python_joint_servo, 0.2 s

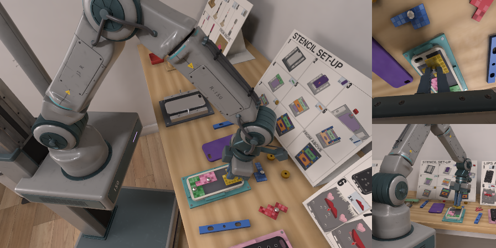R joints -9 37 -15 104 13 54 -15, 519 -10 53, -23 5 -97, 3 -100 -5, 10. Torso joints 481. Camera 504 -362 644, -18 66 -73, 98 14 -11
arm.servo_j([-0.155, 0.651, -0.258, 1.808, 0.231, 0.947, -0.260])
arm.gripper.move(0.010)
torso.move(0.481)

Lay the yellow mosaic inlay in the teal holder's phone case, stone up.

arm.servo_j([-0.152, 0.661, -0.255, 1.811, 0.234, 0.932, -0.262])
arm.gripper.move(0.000)
